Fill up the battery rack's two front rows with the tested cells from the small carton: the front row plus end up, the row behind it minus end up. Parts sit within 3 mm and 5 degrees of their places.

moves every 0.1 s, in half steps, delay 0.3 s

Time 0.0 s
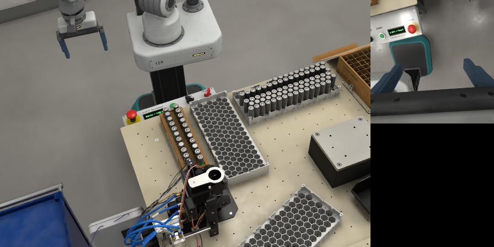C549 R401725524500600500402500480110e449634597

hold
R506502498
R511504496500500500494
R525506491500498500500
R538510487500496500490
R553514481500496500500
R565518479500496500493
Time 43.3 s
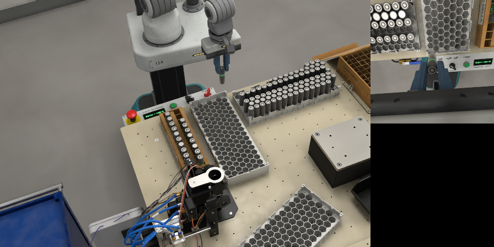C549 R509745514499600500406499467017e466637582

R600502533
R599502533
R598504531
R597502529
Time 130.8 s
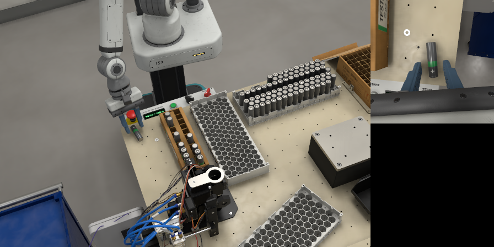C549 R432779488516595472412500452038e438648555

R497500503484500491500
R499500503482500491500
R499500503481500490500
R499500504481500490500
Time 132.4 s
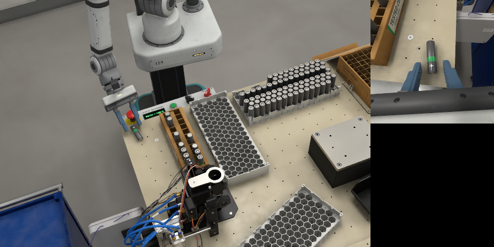C549 R430780490534571438412501452038e426651554

R498504501
R501506502
R503506501
hold
R500502500
R500500500500500500462
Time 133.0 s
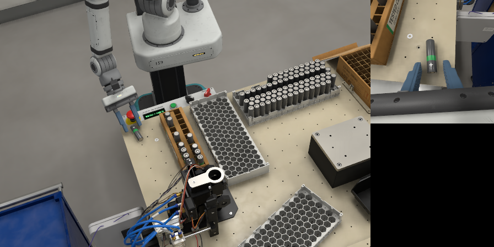C549 R430781490534571438412501452038e425652554

hold
hold
hold
hold
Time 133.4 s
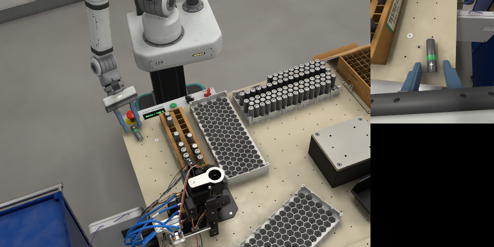C549 R430782490534571438412501452032e425652553

hold
hold
hold
R498492501
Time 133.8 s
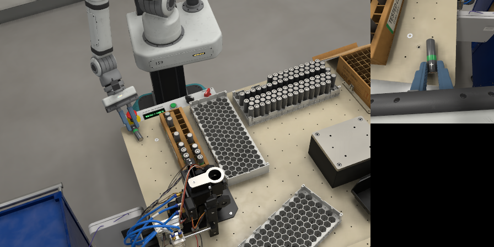C549 R431782490534571438412501452017e425652553

R498484501
R500470500
R500458500
R501444502
R499434503503500501500
R498430501508500504500
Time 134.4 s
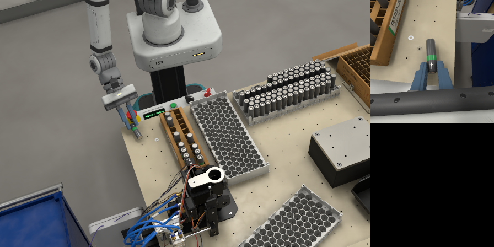C549 R430777490534571439412501452017e428649558

R499432498511498507500
R503438497511498507500
R506444498513500506500
R511450500513500506500
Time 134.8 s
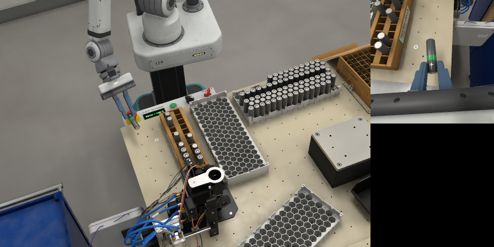C549 R430763490533574441412501452017e436641571

R518456504513500508500
R528462507515500507500
R535468509515500507500
R539476509516500509500
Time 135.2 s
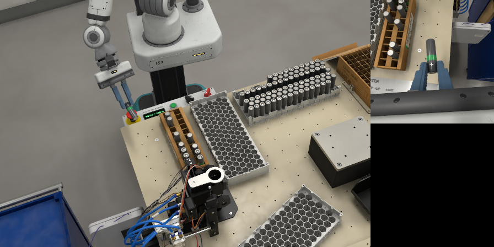C549 R431753490529580448413500451017e441638578

R542482511518500509500
R547488513520500510500
R550492516520502510500
R553494518521502512500
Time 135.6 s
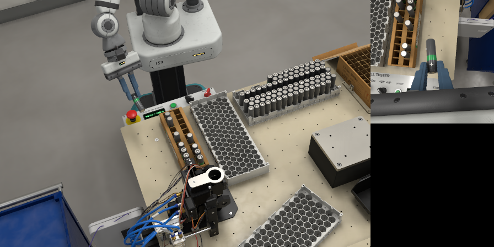C549 R440745492523588458413500451017e448636587

R553496518521502512500
R557500516524502513500
R562502519528504513500
R566502519528504513500
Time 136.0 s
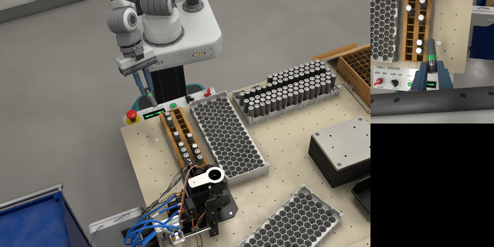C549 R451744496515595472412500452017e452635588

R569502520530504513500
R567500521531504515500
R564502520531506515500
R564504520530506513500
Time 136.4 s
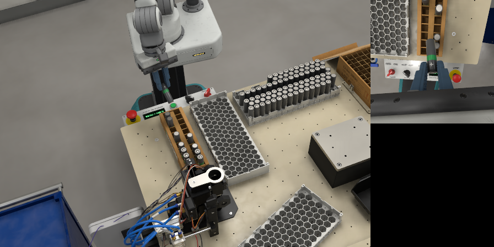C549 R464744500504600491411499454017e456636582

R564504520530504513500
R565502522532504512500
R567502523532506512500
R570500524530506513500
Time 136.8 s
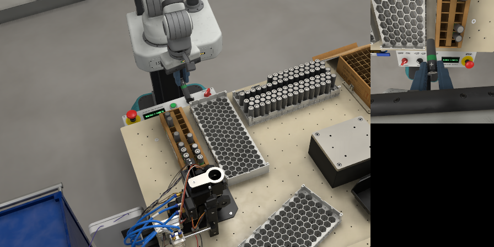C549 R478745504493599514409499458017e462640572

R572500524530506513500
R576500524532506512500
R583502524531506510500
R590502526531506510500
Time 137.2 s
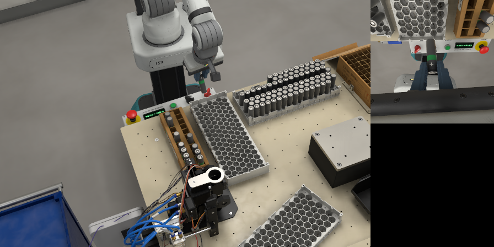C549 R493745509484592536408499461017e472645561

R595502528529506509500
R593504529524504508500
R587504531519502506500
R579508527512502504500
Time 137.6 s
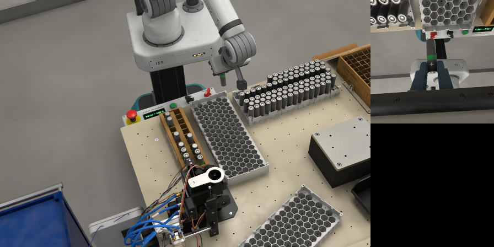C549 R511745514478580556406499465017e485655551

R569514522507502502500
R557528516
R543540513
R524546508
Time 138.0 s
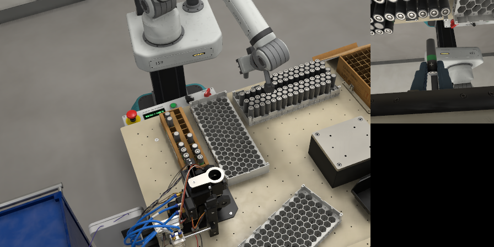C549 R528746520475571565406499466017e494661548

R508548504
R500544500
R500536500
R502528499
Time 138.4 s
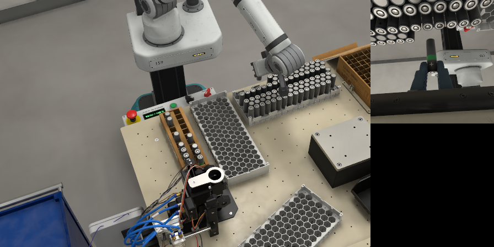C549 R537754523475570567406499466017e500667547

R500520500
R499514498
R500508500
R502504499
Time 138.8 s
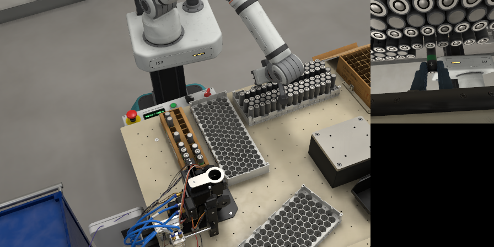C549 R537763523476570567406499466017e503671544

hold
hold
hold
R498500501
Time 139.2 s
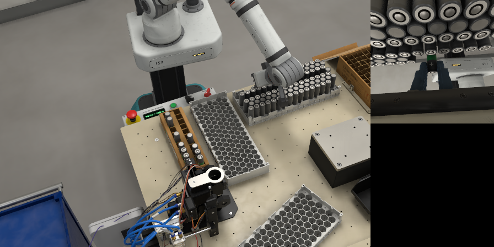C549 R538765523476571566406499466017e503671544

hold
R498500501
R498502501
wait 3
R500502500
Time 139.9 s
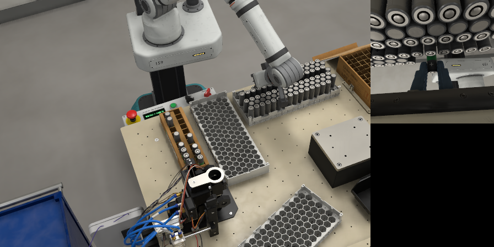C549 R537765523476571566406499466017e503671544

hold
R500504500
R498504501
R500506500
R500506500
R500508500
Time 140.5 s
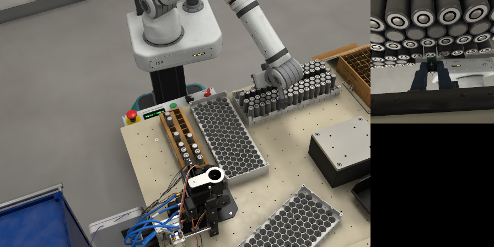C549 R537766523476571566406499466017e503672543

R500506500
hold
hold
R500500500500500500515
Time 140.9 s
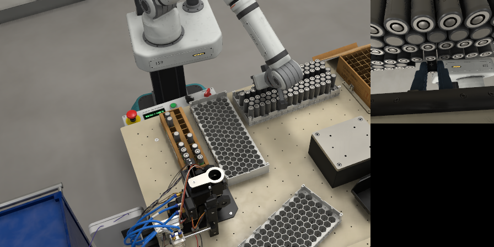C549 R537767523476571567406499466017e503672543

R500500500500500500509
hold
hold
hold
hold
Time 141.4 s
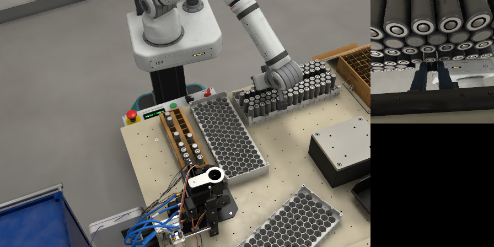C549 R537767523476571567406499466027e503673543

hold
hold
hold
hold
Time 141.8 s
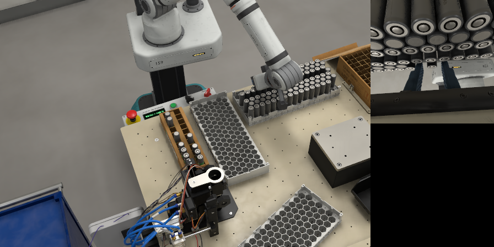C549 R537767523476571567406499466026e503673543

R500492500
R500484500
R500470500
R497458499500500500508
R486452490495496498500
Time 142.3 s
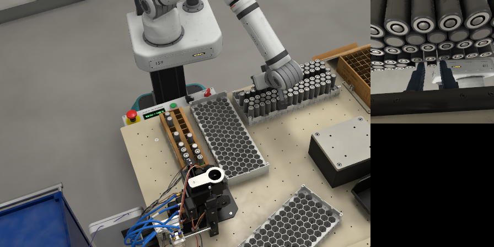C549 R537766523476571566406499466026e503672543

R469454479490490497500
R453470470485484495500
R445490464482480491500
R445502464480478490500
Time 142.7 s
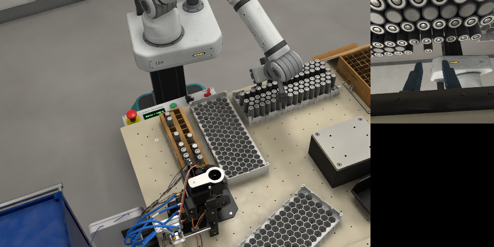C549 R534757520475573563407499463034e499666546

R450504467477476489500
R458504470478476486500
R460502470478476486500
R462500469480476486500
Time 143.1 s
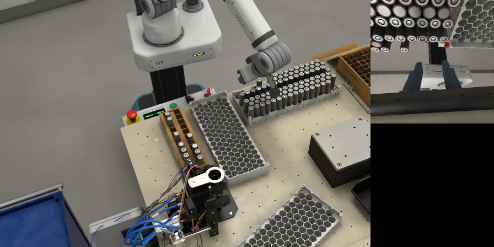C549 R523756513472583547414500449034e492659550

R465498472480478486500
R468500475480478486500
R470500475481478483500
R470500475483478481500
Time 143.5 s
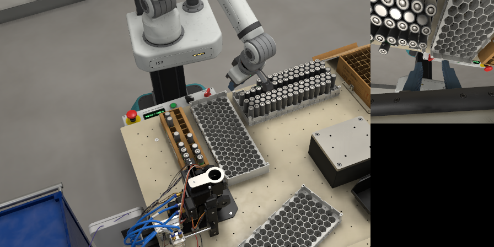C549 R516756507474591532423500436034e487654554

R470502475483478481500
R471502476483478481500
R471500476483478481500
R469500477484480478500
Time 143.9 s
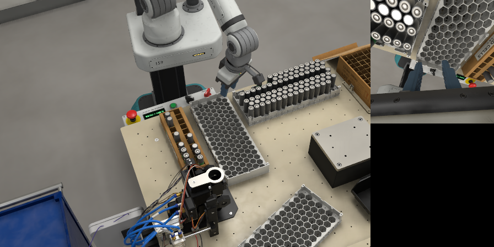C549 R508756501484598514436500423034e479648560

R471500476486480477500
R470500475488480477500
R471498476488480477500
R469498477487482475500
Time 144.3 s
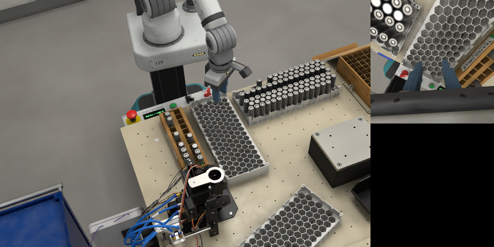C549 R503757496497600502447500415034e473644564

R471498478487484475500
R472498476490486476500
R472496476492486477500
R471498476491488475500
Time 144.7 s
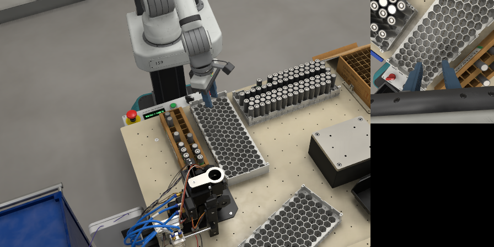C549 R495756490518598493461500408034e464642566

R469498477491490474500
R464498475491492474500
R458498470490494472500
R452496466489498470500
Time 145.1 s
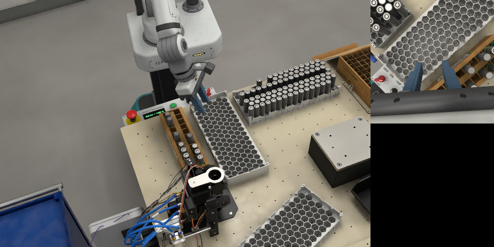C549 R489756485536592489469501405034e458643563

R451494462489500470500
R449496463491500474500
R447500464493500475500
R450510467495500480500
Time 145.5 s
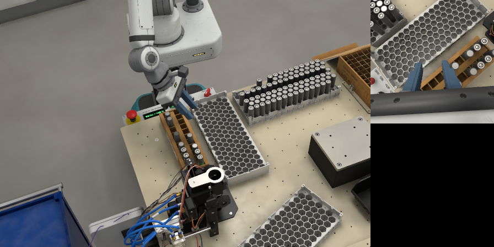C549 R479755478556581484471500404034e450645557

R457524473495500487500
R476538485
R492546496499500498500
R501544502
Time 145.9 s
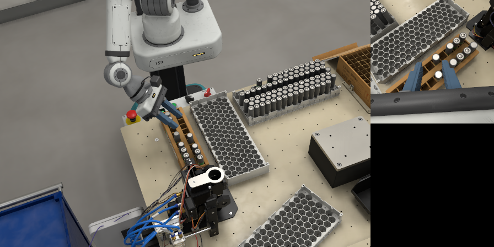C549 R469757471567572481472501404034e442651549

R501536502
R501528502
R501522502
R500516500
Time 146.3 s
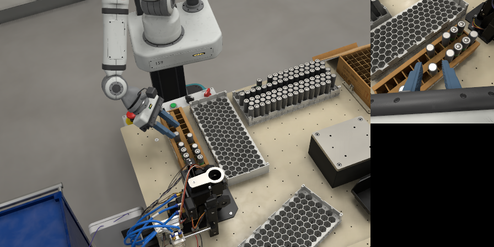C549 R468766471568571481472501404034e440656543

R499508498
hold
R500500500
R501500502500500500466
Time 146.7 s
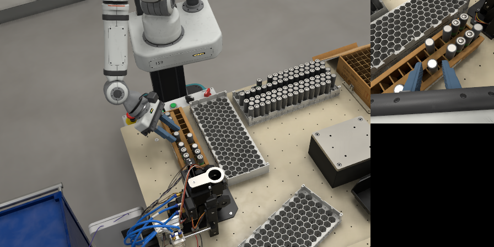C549 R468770470568571481472501404034e440657541

hold
hold
hold
hold
hold
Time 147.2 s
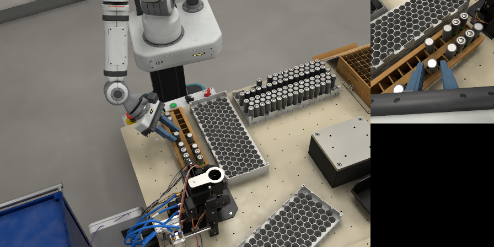C549 R468770471568571480472501404019e440657541

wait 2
R500494500
R499484498
R497470499
R498456501
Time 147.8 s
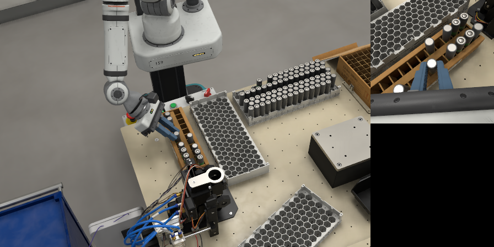C549 R468770471568571481472501404017e440657541

R498440501501500502500
R497428499503500508500
R484436503504500518500
R470452511507500527500
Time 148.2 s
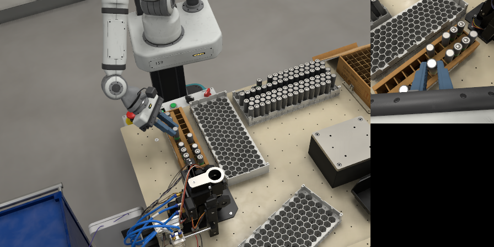C549 R468761470568571481472501404017e441653546

R462470511509502531500
R459486510511506532500
R461498509511510532500
R463500511511512530500
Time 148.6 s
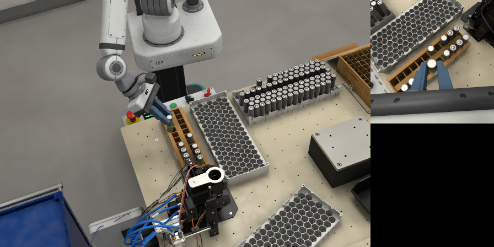C549 R463750472556581483471500404017e444648554

R468500511511514530500
R469502509512514530500
R471502508512516528500
R472504510512516528500
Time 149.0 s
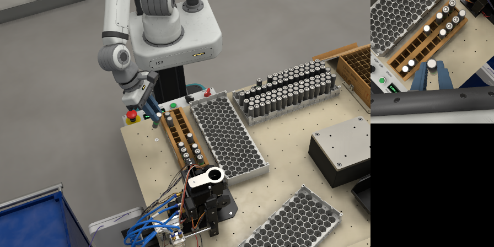C549 R454750474532594487463500407017e447645559

R472502510514518527500
R472504510516518526500
R474504509515518524500
R475504509515518524500
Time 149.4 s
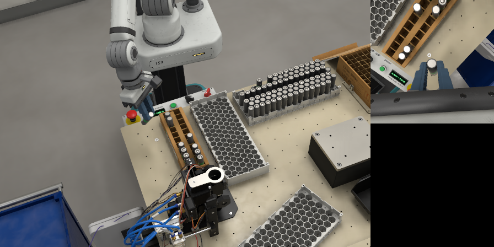C549 R448750476511599494452500413017e449644559

R475504509517518524500
R475508509517518524500
R477510508519518523500
R480510509519518523500
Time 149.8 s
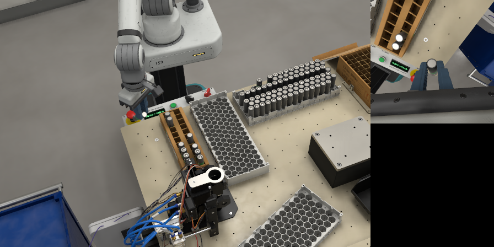C549 R442751478493600505440500420017e451646556

R482514509520520521500
R484516508520520521500
R487520505522518520500
R491522505521518518500
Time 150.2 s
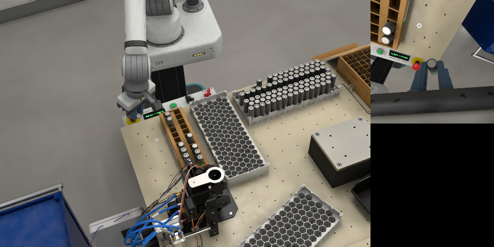C549 R438754480479596521429500429017e452651548

R495524504520518516500
R497526503520516516500
R498528501520514514500
R501528502519514512500
